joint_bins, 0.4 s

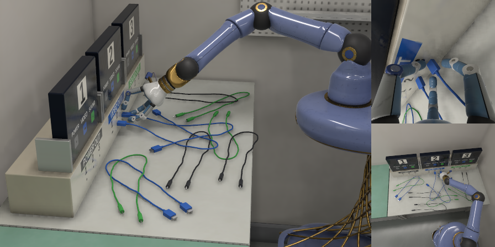R joints 27 75 58 82 -130 31 -96, 789 92 849, 77 14 -63, -63 -5 -78, 39, tips 0 -25 145, 25 14 146, -25 14 146. Torso joints 522. Base. Camera 327 1836 1645, 14 -90 -42, -99 -16 1

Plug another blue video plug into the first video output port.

146 110 136 162 130 129 127 0 128 159 115 99 112 109 157 111 109 129 128 128 128
